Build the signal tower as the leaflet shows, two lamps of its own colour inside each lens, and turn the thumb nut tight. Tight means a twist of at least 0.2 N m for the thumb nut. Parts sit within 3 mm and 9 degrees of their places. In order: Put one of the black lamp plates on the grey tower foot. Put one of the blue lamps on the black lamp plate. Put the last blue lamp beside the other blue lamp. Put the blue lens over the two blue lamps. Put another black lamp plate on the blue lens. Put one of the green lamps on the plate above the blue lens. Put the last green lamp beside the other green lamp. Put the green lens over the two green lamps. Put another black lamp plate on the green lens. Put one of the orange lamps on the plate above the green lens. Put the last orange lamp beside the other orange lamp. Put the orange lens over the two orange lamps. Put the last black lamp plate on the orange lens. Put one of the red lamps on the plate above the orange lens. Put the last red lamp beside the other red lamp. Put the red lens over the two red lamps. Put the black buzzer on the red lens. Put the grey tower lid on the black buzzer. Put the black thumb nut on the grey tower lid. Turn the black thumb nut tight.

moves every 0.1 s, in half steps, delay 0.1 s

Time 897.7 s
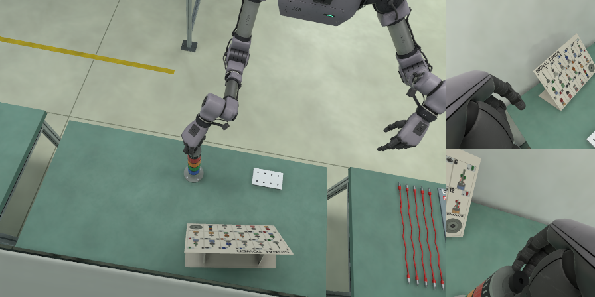C565 R503784378500600501449501414028t515525625i522568626m505568625r489540565l473538558e539751475 L671726365478597512539497592048t515497624i524410626m505457574r489460566l473462559e721725443

R500498500497394499500l500500501
R498496501499396498500
R498496501499394498500
R497496499498394497500
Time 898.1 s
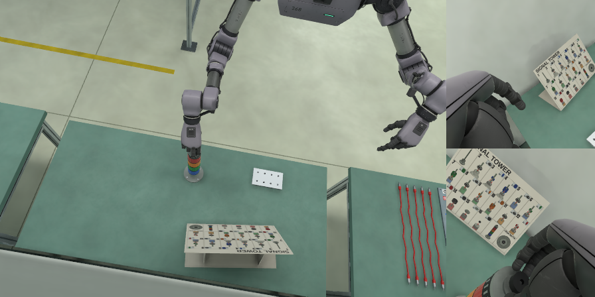C565 R503784378499600501514501401028t515525625i522569626m505568625r489540566l473538559e525748477 L671726366478597512539497592048t515497624i524410626m505457574r489460566l473462559e721725443

R497498499498396497500
R497496499499396498500
R497496499499394498500
R498496497499394498500
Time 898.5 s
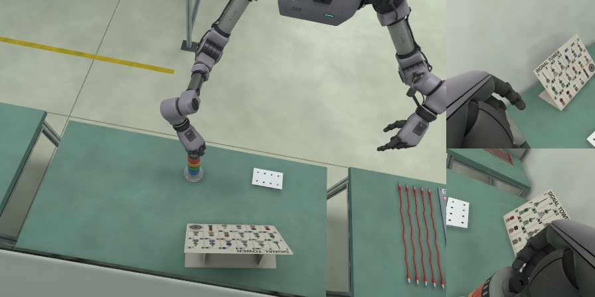C565 R503784379499600500579501439028t515525625i522569626m505568625r489540566l473538560e515738464 L671726366478597512539497592048t515497624i524410626m505457574r489460566l473462559e721725443

R498496497500396500500
R501496497502410499500
R500498500503428501500
R498498501501434502500
